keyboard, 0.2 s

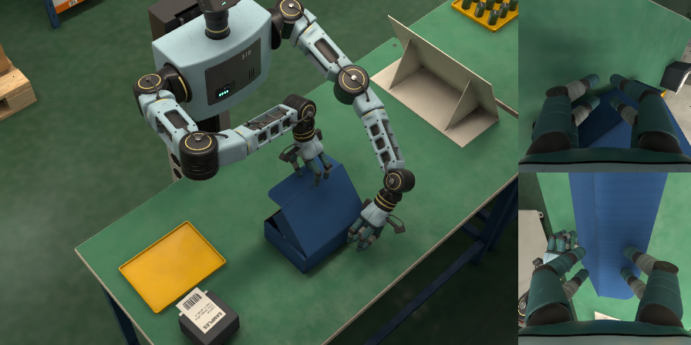R 129 1481 1122, 19 96 -22, -64 30 71, 50, tips 18 -33 131, 19 33 131, -19 32 132, -19 -33 131. L 261 1644 998, -46 79 -40, -59 -61 -53, 14, tips 18 15 131, 19 -15 131, -19 -15 131, -19 15 131. Base. Camera 2500, -1 80 61, 100 1 0

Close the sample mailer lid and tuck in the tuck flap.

R> f3 middle 0 1 1 L> a6 w6 z19 thumb 0 13 0 index 0 -13 0 middle 0 -13 0 ring 0 12 0
